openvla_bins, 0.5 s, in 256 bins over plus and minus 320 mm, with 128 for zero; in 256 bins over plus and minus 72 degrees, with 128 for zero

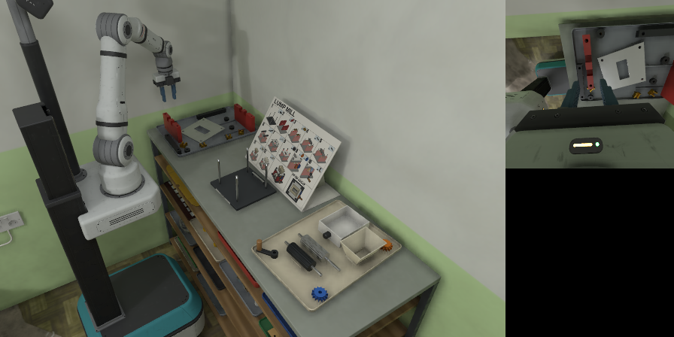R -380 -323 1793, 0 80 60, 83 -33 44, 38. Base. Camera 1018, 0 -80 -60

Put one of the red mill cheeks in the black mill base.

126 147 145 128 128 128 88 128 128 128
